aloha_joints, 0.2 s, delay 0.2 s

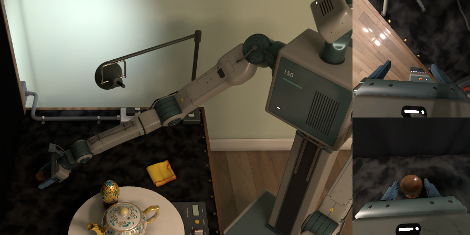R joints 38 30 32 2 -28 -151, 732 -711 23, 59 -49 -64, -64 -77 0, 67. L joints 43 0 59 0 -102 0, 723 239 97, 0 0 -100, 0 -100 0, 110. Torso joints 796. Camera 1374 432 1543, -57 -45 -69, -66 75 6
[0.751, 0.000, 1.036, 0.000, -1.785, 0.001, 1.00, 0.657, 0.532, 0.561, 0.037, -0.485, -2.639, 0.61, 0.796]

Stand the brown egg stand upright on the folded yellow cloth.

[0.751, 0.000, 1.035, -0.001, -1.785, 0.001, 1.00, 0.654, 0.531, 0.566, 0.026, -0.485, -2.624, 0.57, 0.796]
